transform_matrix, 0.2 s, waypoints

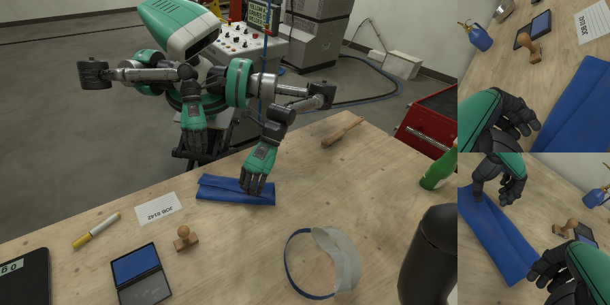R 415 153 106, 0 0 -100, 90 44 0, 38, tips 15 20 124, 21 74 126, 4 73 125, -13 75 122, -28 77 109. L 496 336 56, 5 -1 -100, -94 35 -5, 35, tips 15 -22 124, 21 -71 125, 4 -73 125, -13 -75 122, -27 -76 110. Camera 991 409 624, -72 -20 -67, -27 96 -1
right matrix: -0.441 0.898 0.002 0.415 0.898 0.441 -0.002 0.153 -0.003 0.001 -1.000 0.106; gripper: 0.038; thumb: 0.015 0.020 0.124; index: 0.021 0.074 0.126; middle: 0.004 0.073 0.125; ring: -0.013 0.075 0.122; little: -0.028 0.077 0.109
left matrix: -0.346 -0.937 0.052 0.496 -0.938 0.346 -0.014 0.336 -0.005 -0.053 -0.999 0.056; gripper: 0.035; thumb: 0.015 -0.022 0.124; index: 0.021 -0.071 0.125; middle: 0.004 -0.073 0.125; ring: -0.013 -0.075 0.122; little: -0.027 -0.076 0.110

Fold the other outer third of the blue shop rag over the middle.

right matrix: -0.432 0.902 0.008 0.414 0.902 0.433 0.000 0.152 -0.003 0.007 -1.000 0.106
left matrix: -0.348 -0.936 0.050 0.495 -0.937 0.348 -0.017 0.336 -0.001 -0.053 -0.999 0.044; gripper: 0.040; thumb: 0.015 -0.020 0.125; index: 0.021 -0.074 0.125; middle: 0.004 -0.074 0.125; ring: -0.013 -0.076 0.122
